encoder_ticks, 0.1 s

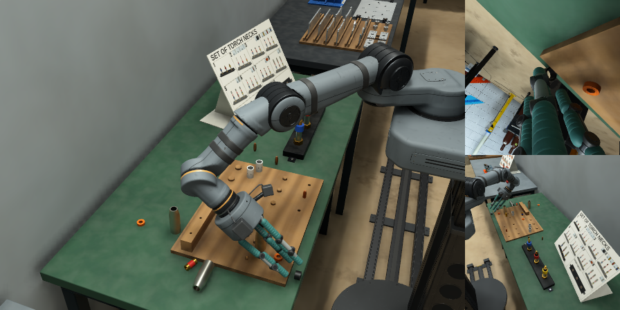R joints -25 -22 89 43 -3 105 -89, 313 411 50, -73 -5 -68, 68 -1 -73, 35. Torso joints 871. Base. Camera 165 1161 892, 29 -76 -58, -93 -36 0
1759,1795,3058,2535,2016,3242,1040,35,871,0,0,2048

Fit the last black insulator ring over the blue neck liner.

1768,1773,3065,2557,2039,3204,1047,35,871,0,0,2048
